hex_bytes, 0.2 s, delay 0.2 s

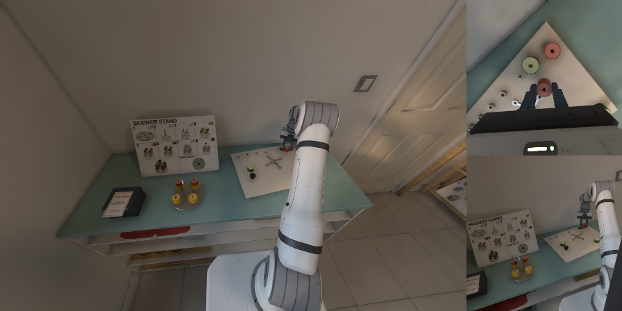R 320 605 703, 0 100 1, 91 0 -42, 30. Base. Camera 671, 0 69 73, 100 0 0

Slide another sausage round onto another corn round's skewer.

6116847837FB7FE7AEFFF800800800
